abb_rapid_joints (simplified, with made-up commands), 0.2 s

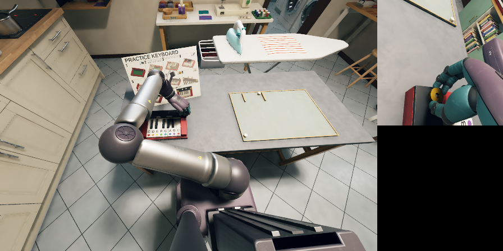R joints -76 63 -75 91 28 90 113, 434 151 81, -1 1 -100, -45 -89 0, 19, tips 16 30 124, 23 65 125, 6 63 124, -10 43 56, -22 42 51. Torso joints 578. Base. Head -4 60. Camera 7 151 666, 50 -4 -87, -8 -100 0
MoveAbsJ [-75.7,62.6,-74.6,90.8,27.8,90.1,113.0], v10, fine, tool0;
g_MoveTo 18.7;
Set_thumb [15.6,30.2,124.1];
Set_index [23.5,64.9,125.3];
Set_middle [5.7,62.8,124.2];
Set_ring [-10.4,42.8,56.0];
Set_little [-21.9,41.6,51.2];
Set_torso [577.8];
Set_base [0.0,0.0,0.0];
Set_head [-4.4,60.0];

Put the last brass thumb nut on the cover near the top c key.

MoveAbsJ [-68.4,64.8,-74.1,85.4,34.7,101.8,128.0], v150, fine, tool0;
g_MoveTo 3.6;
Set_thumb [19.6,46.2,119.1];
Set_index [21.5,54.9,122.3];
Set_middle [5.8,58.2,123.0];
Set_ring [-10.6,43.1,55.7];
Set_little [-21.2,41.0,50.9];
Set_base [0.1,-0.1,0.0];
